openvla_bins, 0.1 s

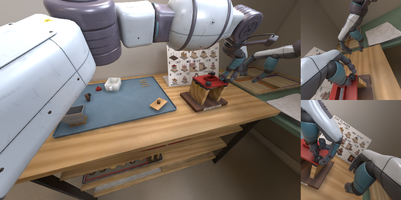R 530 -129 537, -6 71 70, -22 -69 69, 45, tips 22 25 153, 29 90 155, 6 91 154. L 393 -113 513, 0 78 63, -77 40 -50, 0, tips 4 -45 153, 39 -72 155, 9 -55 88. Camera 400, 0 -78 -62

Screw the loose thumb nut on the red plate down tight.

128 128 128 128 128 128 97 128 128 128 128 128 128 128 128 128 128 128 128 128 128 128 10 131 131 128 126 126 129 128 128 128
